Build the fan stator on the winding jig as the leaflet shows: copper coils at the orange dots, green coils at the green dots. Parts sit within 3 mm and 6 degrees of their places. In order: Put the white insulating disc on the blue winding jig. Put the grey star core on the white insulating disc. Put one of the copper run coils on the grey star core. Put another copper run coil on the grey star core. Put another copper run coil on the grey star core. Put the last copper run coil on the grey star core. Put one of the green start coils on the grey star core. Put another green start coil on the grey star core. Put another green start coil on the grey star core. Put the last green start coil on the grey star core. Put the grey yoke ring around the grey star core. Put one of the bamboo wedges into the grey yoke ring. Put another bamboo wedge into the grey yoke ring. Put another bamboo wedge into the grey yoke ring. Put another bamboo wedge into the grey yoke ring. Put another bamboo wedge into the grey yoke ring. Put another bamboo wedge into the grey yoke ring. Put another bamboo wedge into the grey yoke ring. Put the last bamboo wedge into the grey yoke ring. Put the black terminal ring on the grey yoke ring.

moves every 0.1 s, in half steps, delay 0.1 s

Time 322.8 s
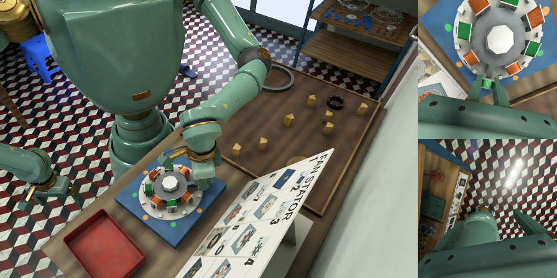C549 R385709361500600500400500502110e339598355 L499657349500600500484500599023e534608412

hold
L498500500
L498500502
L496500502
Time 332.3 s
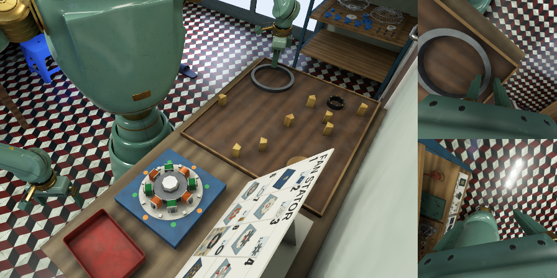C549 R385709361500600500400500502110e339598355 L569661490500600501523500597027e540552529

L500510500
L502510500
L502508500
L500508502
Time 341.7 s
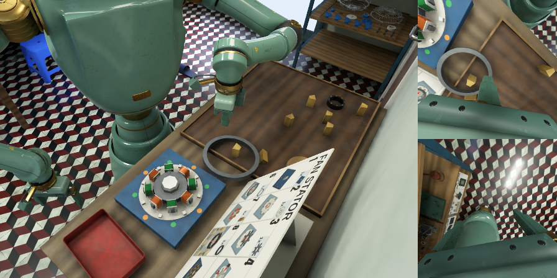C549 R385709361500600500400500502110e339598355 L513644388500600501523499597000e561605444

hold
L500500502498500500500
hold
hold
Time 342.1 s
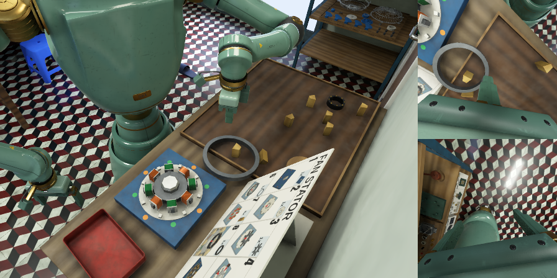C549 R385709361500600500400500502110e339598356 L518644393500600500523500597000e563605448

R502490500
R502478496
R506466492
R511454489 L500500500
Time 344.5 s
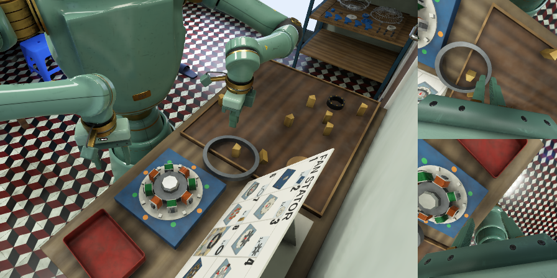C549 R450644354497600496404496474059e387574335 L523645391498600499541502591011e562607451

R607500524498484500500 L529504488496534502500
R607500522498482500491 L529504490496536502504
R607498522498482502500 L529504490496536500500e491522512
R607494520498482502492 L529504490496534500504
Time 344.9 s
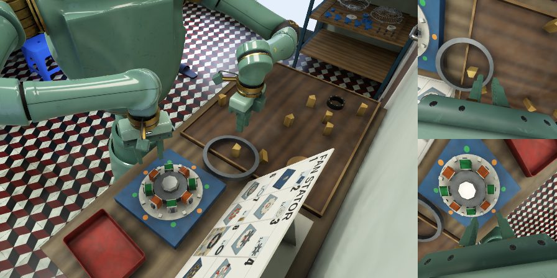C549 R469644359496600495407494464041e405574337 L529645389497600497560505580020e562610453

R601496520498484500500 L525506489496532502500
R591502517498486500495 L523504487496530500500
R577508514498488500500 L519506489496526500500
R566514510498488500500 L515510491496522500503
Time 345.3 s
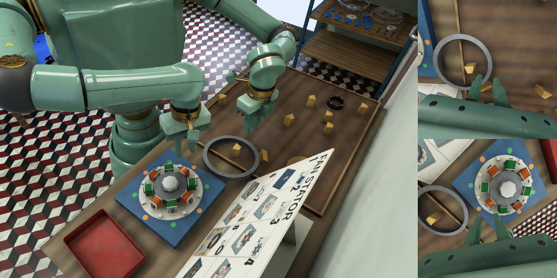C549 R491644363494600493412492453028e426573345 L534647386495600495577507563024e560614454

R548524505 L510520495496516500500
R530534500500496498500 L506530496498510500500
R516536497 L500536498
R508534498500498498503 L498532498
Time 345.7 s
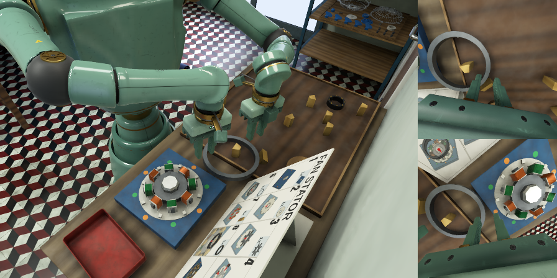C549 R502649365494600493415491448028e437578352 L537652384494600494585508552027e557619455

R506526498498500500500 L496524500
R504520500 L498516502e488518505
R502510500500500500496 L498510502
hold
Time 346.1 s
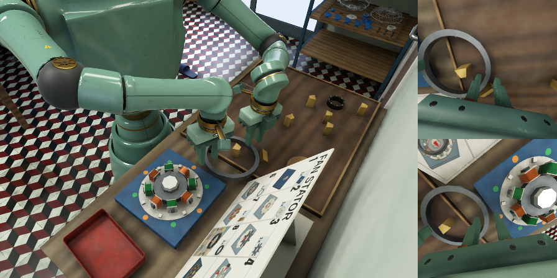C549 R503655365494600492415491448028e438581353 L537657384494600494585508552027e554623456

hold
hold
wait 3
L500498502
R498498502
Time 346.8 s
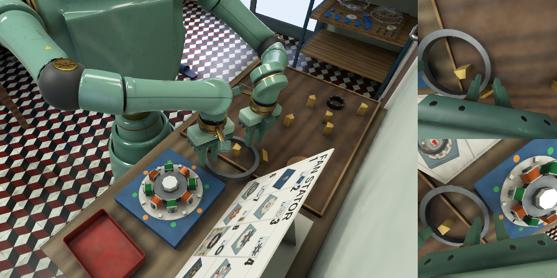C549 R503655365494600493415491448027e438581353 L536657384494600494585508552027e554623456

L500498502500502500500
hold
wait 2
R500502498 L500502500
R502506498 L500506498
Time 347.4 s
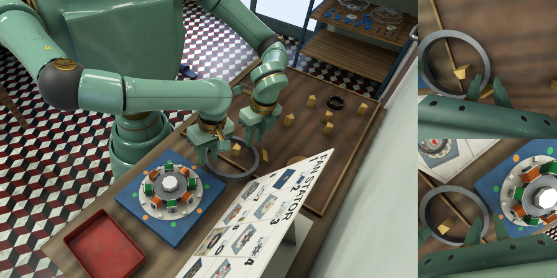C549 R503655365494600493415491448027e438581353 L537657384494600494585508552027e554623456

R504510498 L498508498
R502512496 L498508500
R502512496 L498510500
R500510498 L498510500
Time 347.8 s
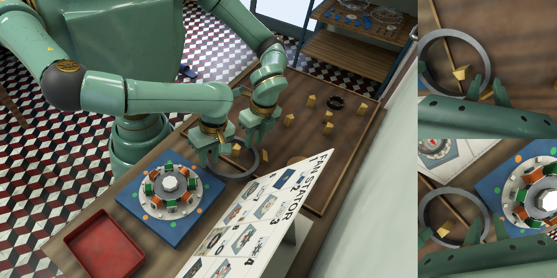C549 R504657364494600493415491448027e438582354 L536659384494600494585508551027e553623456

R498510500 L500510500
R498510500 L500510502
R498510500 L498510502
R498510500 L498510500
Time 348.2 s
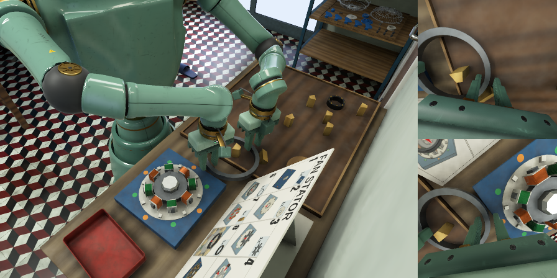C549 R504659364494600493415491448027e439584354 L536662384494600494585508551027e552625457

R498508500 L498508498
R500506498 L498506498
hold
hold
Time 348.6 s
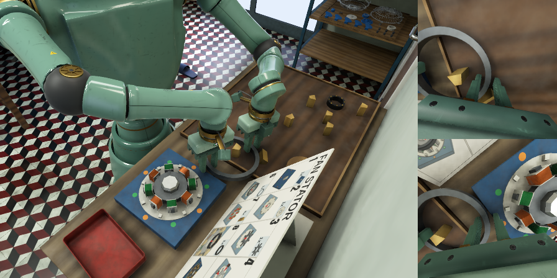C549 R504661364494600493415491448027e439585354 L536663384494600494585508551027e551626457

hold
R498500502500500498492 L500500502500500500492
hold
hold
R500498500
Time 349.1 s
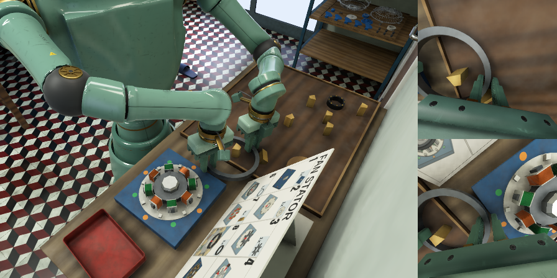C549 R504661364495600493415492448019e438585354 L536663384494600494585508551019e551626457

R500498500500500500491 L498498500500500498491
hold
R498498498498500502494 L502498502500500500494
R498498498498500502494 L502500502500500500494
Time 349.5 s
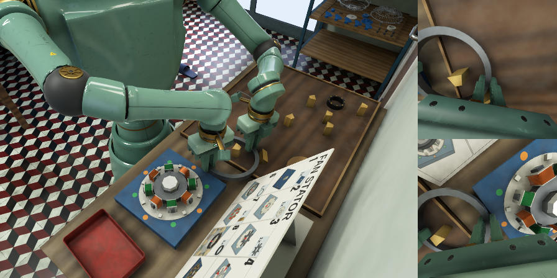C549 R504661364495600493415492448012e438585354 L536663384495600494585508552012e551626457

R498498500500500500494 L502498502500500500494
hold
hold
hold
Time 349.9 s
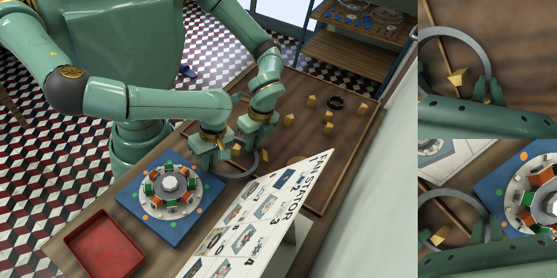C549 R504661364495600493415492448012e438585354 L536663384494600494585508552012e551626457

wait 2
R498496500 L502496500
R498492500 L502492500
R498486500 L502486500
R498482500 L502480500500500498500
R498480498500500498500e492496494 L502476500
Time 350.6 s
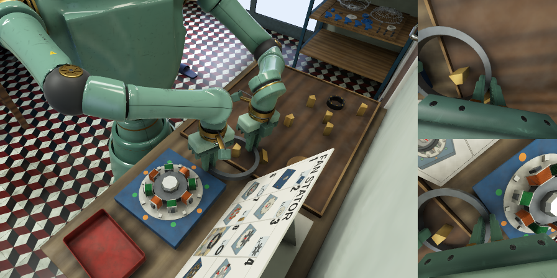C549 R504660364495600493415492448012e438584354 L536662384494600494585508551012e552625456

R496478498502500498500 L502470500502500496500
R496474498504500498500 L500466500504500496500
R496470498504500498500 L500462502504500496500
R496470498504500498500 L500462502504500496500
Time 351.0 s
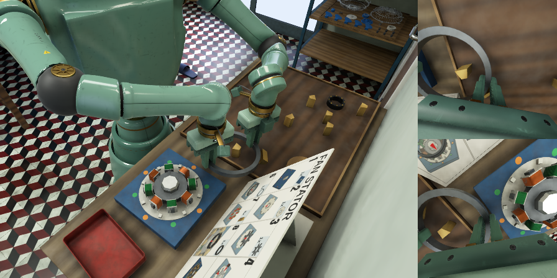C549 R504655363497600495415495448012e436582352 L536656383497600497585505552012e555620453

R498470500504500498500 L500462502504500496500
R498472498504500498500 L500464502504500496500
R500474500504500498500 L500466502502500496500
R498476500 L502472502502500498500
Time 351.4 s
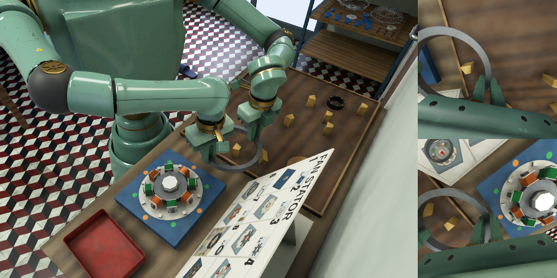C549 R504650363499600498415498447012e435580351 L536650383499600499585501552012e558615451

R498480500502502500500 L502474502502500498500
R498484500 L502480500
R496490500500500500500 L500486500
R496494500500500500500
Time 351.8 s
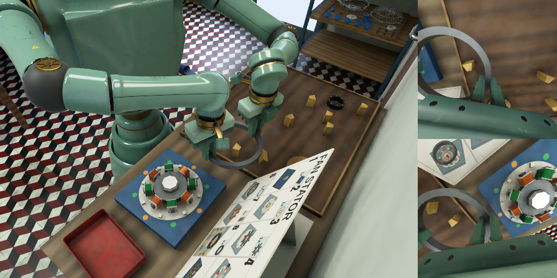C549 R504647363500600499415500447012e434578350 L536646383500600501585500552012e560611449

hold
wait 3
R492496498 L496496498e496506494
R486496493 L488496495
R477498489 L481494489
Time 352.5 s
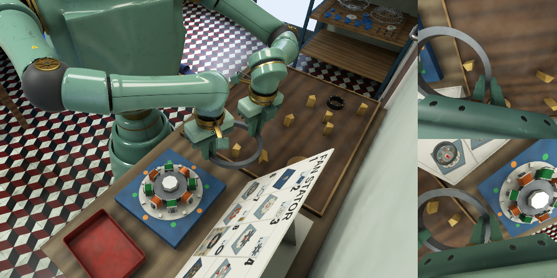C549 R503647363500600499415500447012e433578349 L535646383500600501585500552012e559611448

R471496484 L473494484
R463496478 L465494480
R457496474 L459496476
R450496467500502502500 L454498467500502500500
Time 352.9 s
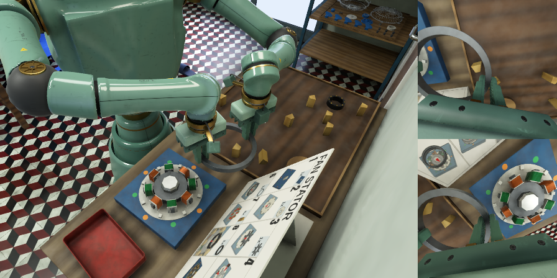C549 R497647359501600499415500447012e426577344 L529645379500600501585500553012e557611441

R446494465 L450498463
R442494463 L446498463e467504452
R442494465 L444498465
R442496467e443500479 L446498465
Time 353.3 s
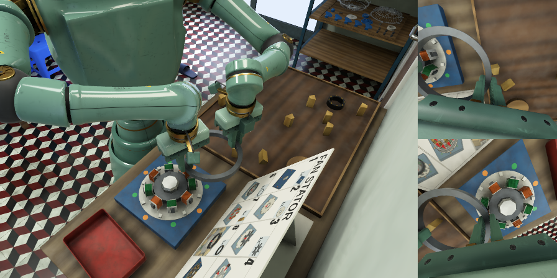C549 R488646352500600499415500448012e418576341 L520645372499600501585500552012e552611434

R444496467 L448496465
R446496467 L448494463
R448494467 L448492463
R452496469 L452496467e458500464
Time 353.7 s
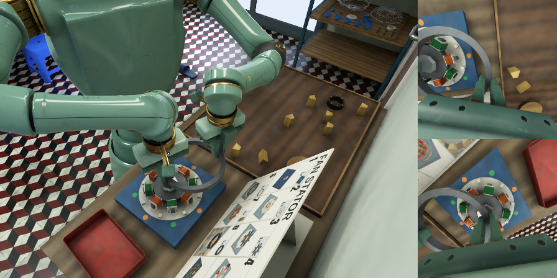C549 R477646345501600499415500448012e406576337 L509645365499600502586500552012e545611423

R456494469 L456498471498500500500e460504470
R461496474502502502500 L461500476
R467498476 L465500480
R475504483 L475506485
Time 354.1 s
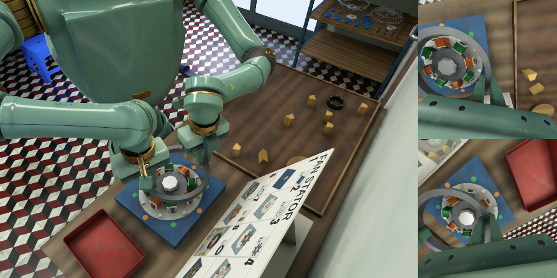C549 R466646338500600500414500448012e395575335 L499645357499600501586500552012e536611415

R481508489 L482512491
R490512497 L490516497
R496512502 L498516502
R500510502 L500512502
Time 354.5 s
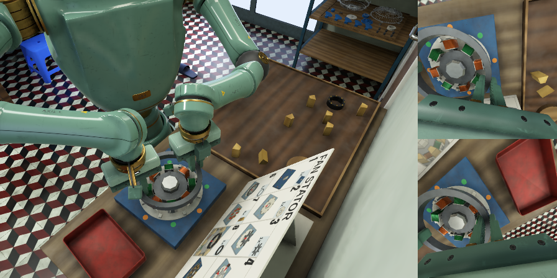C549 R463649336499600500414500448012e393576335 L495648355499600501586500551012e533613415

R500506502 L502508502
hold
L500500502
hold
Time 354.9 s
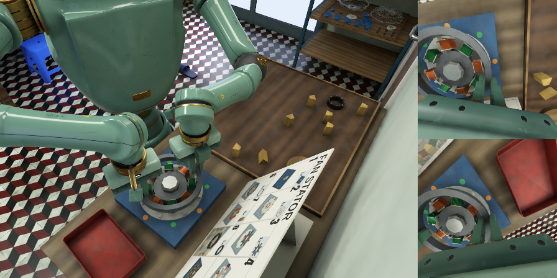C549 R463651336499600500414500449012e393577335 L495650355499600501586500551012e532614415

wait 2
R500496502
R500498502 L500500502
R500502502 L500502502
R498502502 L498504502
R498500502 L498502502
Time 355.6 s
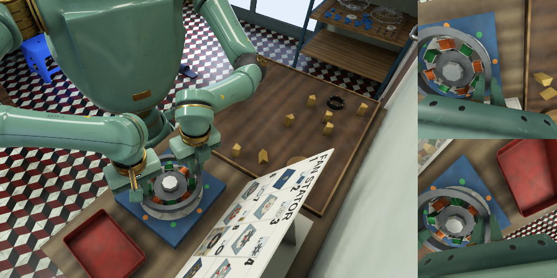C549 R463652336500600500414500449012e393577335 L496651355499600501586500551012e532614415

R500500502 L500500502
R502502502 L502502502
R500502502 L500502502
R500502500 L500502502
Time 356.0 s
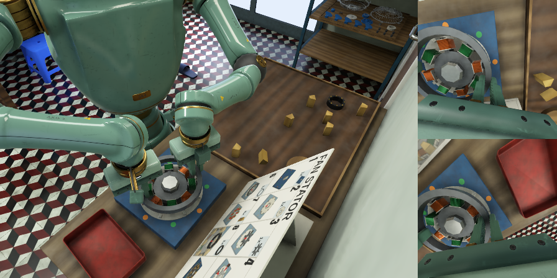C549 R463653336500600500414500449012e393578335 L496652355499600501586500551012e532615415

hold
hold
hold
R498496502
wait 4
R500498500
R502500500 L500498502
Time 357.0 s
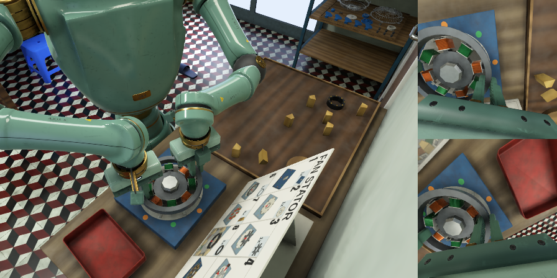C549 R463654336500600500414500448012e394578335 L496653355499600501586500551012e532615416

R500502500 L500500502
R498502500 L500500502
L500498500
R498500500 L500498500
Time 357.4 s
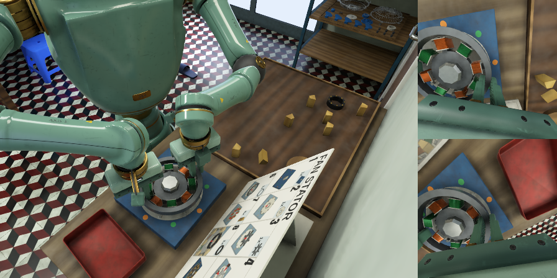C549 R464654336500600500414500448012e394579335 L496653355500600501586500551012e531616416

R498502502 L500500502
R500502502 L500500502
R500500502 L500500502
R500500502 L500500502
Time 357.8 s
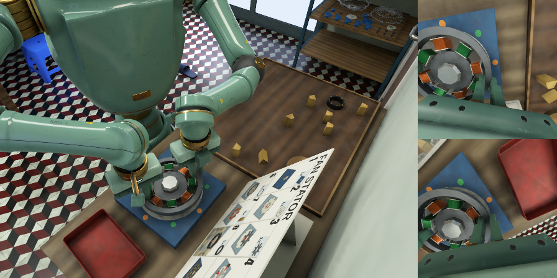C549 R464655336500600500414500449012e394579335 L496654355500600501586500551012e531617416

R500502502 L500500502
R500504502 L500500502
R500504502 L500502502
R500504502 L500502502
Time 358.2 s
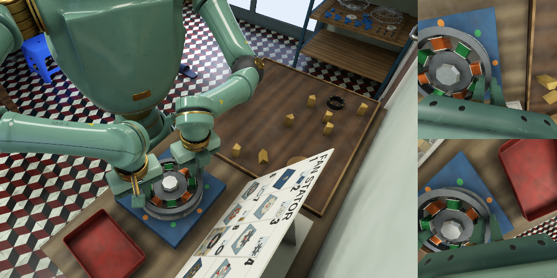C549 R464656336500600500414500449012e394580335 L496655355500600501586499551012e531617416

R500494502 L500494502
hold
hold
hold
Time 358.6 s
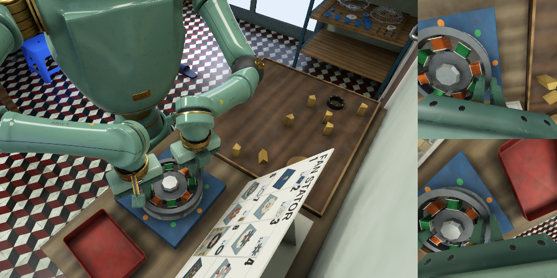C549 R464656336500600500414500449012e394580335 L496655355500600501586500551012e531617416

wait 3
R500498500 L500498502
R498500500 L500500500
R498502500 L500502500
R498502502 L500502500
R498502502 L500502502
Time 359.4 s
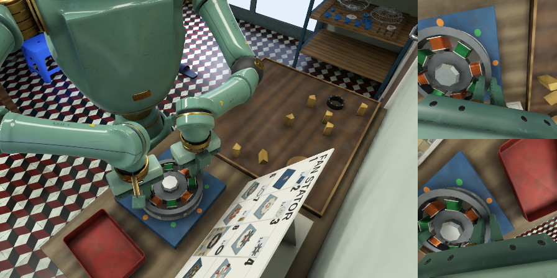C549 R464657336500600500414500449012e394580335 L496656355499600501586500551012e530618416

L500502502
R500500500 L500502502
R500500500
L500500502
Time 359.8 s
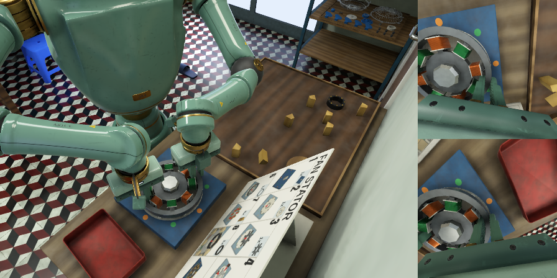C549 R464658336499600500414500448012e394581335 L496657355499600501586500551012e530618417

R498498500 L498500502
R498498502
L498500502
R500498502
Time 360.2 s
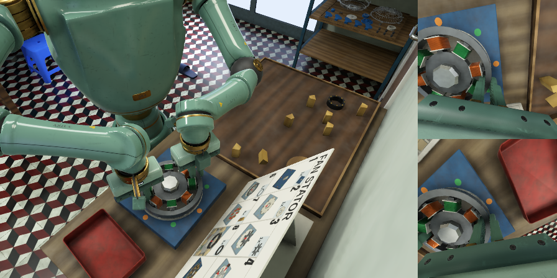C549 R463658336500600500414500449012e394581335 L496657355500600501586500551012e530619417

L500500500
hold
hold
hold
hold
hold
L500498500
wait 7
R500500502500500500515 L500498502500500500514
R500500502500500500504 L500498502500500500504
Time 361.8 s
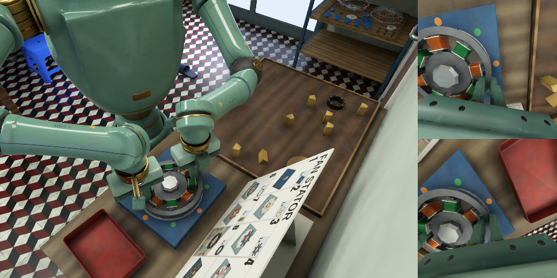C549 R463658336500600500414500449012e394581335 L496657355500600501586500551012e530618417

hold
L500500500
hold
hold
hold
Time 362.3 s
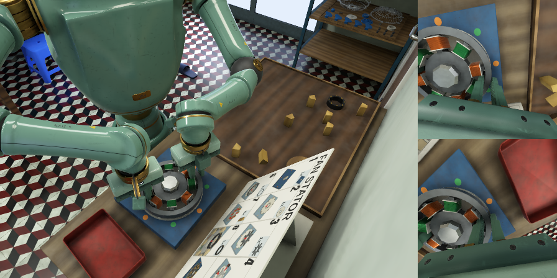C549 R464658336500600500414500449016e394581335 L496657355500600501586500551016e530618417

R498500500 L500500502
L500500504
R498498500 L500498504
R498494500 L500494502
R498490500 L500492500
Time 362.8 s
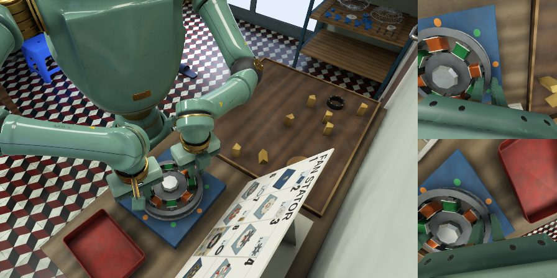C549 R463658336500600500414500449016e394581335 L496657356500600501586500551016e530619417

R500488500 L500490500
R500486500 L500486502
R498482500 L500482502
R498480500 L500480500
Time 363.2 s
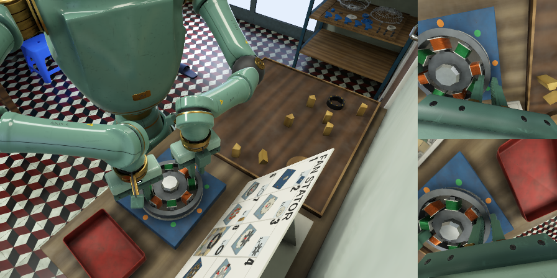C549 R463656335500600500414500449016e394580335 L496655356500600501586500551016e531617416

R500478500 L500478500
R500476502 L500478502
R500476502 L500478502
R500476502 L498476502
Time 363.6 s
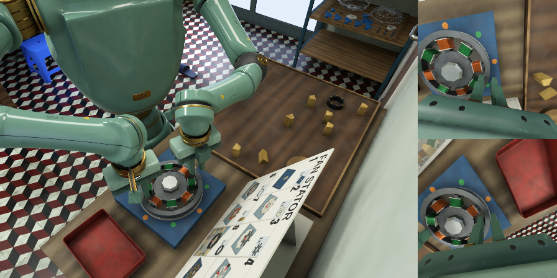C549 R463651335500600500414500449016e393577335 L496650356500600501586500551016e533614415

R500478502 L496478500
R500482502 L498482500
R500488502 L500488500
R500494502 L502492500
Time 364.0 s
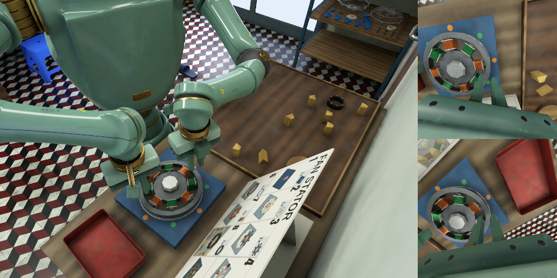C549 R463647336500600500414500449016e393574335 L496646355500600501586500551016e534610414

L500496500
R500498500
hold
hold
R490500501
